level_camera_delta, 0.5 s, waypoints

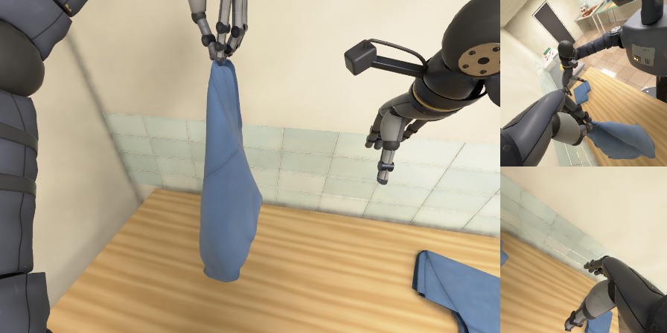R 231 202 310, 0 100 0, 32 0 95, 96, tips 15 -12 123, 21 106 124, 4 106 125, -13 107 122, -28 104 102. L -50 42 385, 0 100 0, -89 0 46, 0, tips 17 -36 123, 22 -50 126, 5 -45 125, -12 -47 122, -28 -49 109. Base. Head 19 36. Camera 1538, 0 58 81, 100 0 0

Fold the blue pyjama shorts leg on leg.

R500500501 L498500500500504500500t503465482i496523489m500509494l500500500
